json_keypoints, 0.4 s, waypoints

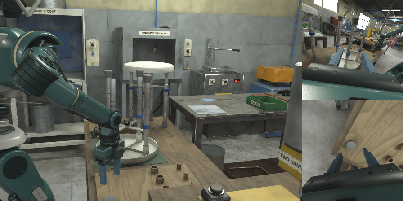R 118 -474 119, 0 0 -100, 99 12 0, 62. L 458 143 292, 12 -99 0, -99 -12 0, 56. Base. Camera -476 -1082 607, 78 58 -25, 60 -80 2
{"right": {"points": [117.6, -474.5, 238.9, 76.7, -479.3, 118.9, 158.5, -469.5, 118.9]}, "left": {"points": [443.8, 262.4, 292.4, 420.7, 138.7, 292.3, 495.7, 147.8, 292.6]}, "base": [0.0, 0.0, 0.000]}

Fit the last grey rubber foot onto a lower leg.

{"right": {"points": [108.6, -478.8, 170.3, 67.9, -484.6, 50.3, 149.7, -474.8, 50.4]}, "left": {"points": [443.9, 262.2, 292.1, 420.8, 138.6, 292.1, 495.9, 147.7, 292.3]}}
